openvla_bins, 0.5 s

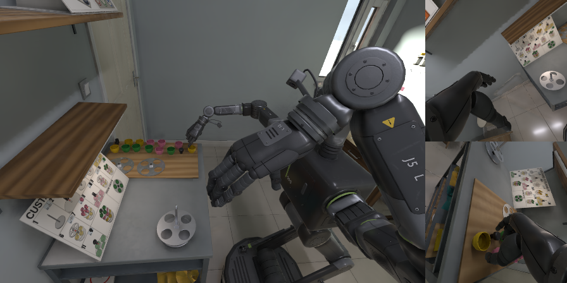R -130 9 1223, -39 67 62, -40 48 -78, 39, tips 15 9 124, 15 84 126, 6 43 74, -10 41 66, -22 39 59. L 59 81 345, -9 83 56, 98 -2 18, 96, tips 15 12 123, 21 -106 124, 4 -106 125, -13 -107 122, -28 -104 102. Base. Camera 783, 9 -82 -56

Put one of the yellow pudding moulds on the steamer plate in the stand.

126 148 142 128 128 128 97 128 131 128 128 126 128 128 128 128 128 128 128 128 128 128 128 128 128 128 128 128 255 128 128 128 128 128 128 128 128 128 128 128 128 128 128 128 128 128 128
